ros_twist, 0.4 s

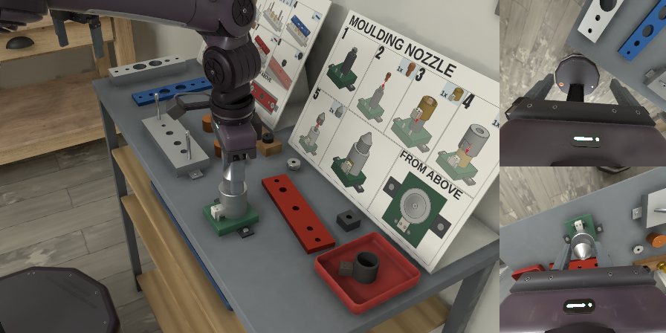R 191 -586 93, 0 0 -100, 66 75 0, 44. L 374 -31 129, 0 0 -100, 0 -100 0, 110. Base. Camera -350 -953 611, 68 42 -60, 53 -85 1

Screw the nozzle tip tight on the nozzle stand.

right_twist: {linear: {x: 0.001, y: 0.000, z: -0.003}, angular: {x: -0.01, y: -0.01, z: 0.49}}
right_gripper: {position: 0.044}
left_twist: {linear: {x: 0.000, y: 0.000, z: 0.000}, angular: {x: 0.00, y: 0.00, z: 0.00}}
left_gripper: {position: 0.110}
cmd_vel: {linear: {x: 0.000, y: 0.000}, angular: {z: 0.000}}
